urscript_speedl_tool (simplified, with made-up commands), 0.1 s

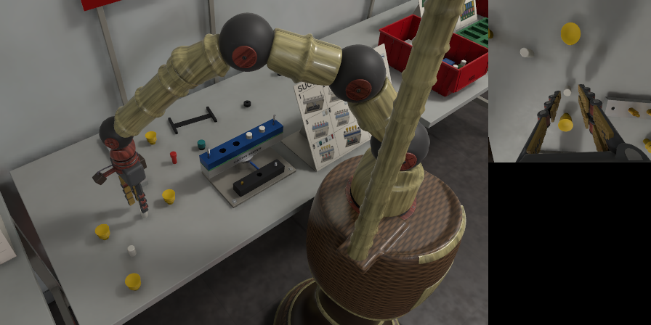R -319 952 747, 0 100 0, -67 0 74, 39. Base. Camera 1018, -1 72 69, 100 1 0

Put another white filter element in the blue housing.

speedl(in_tool([-0.013, -0.025, 0.061, 0.00, 0.00, 0.00]), a=5)
rq_move(197)
set_base([0.000, 0.000, 0.00])
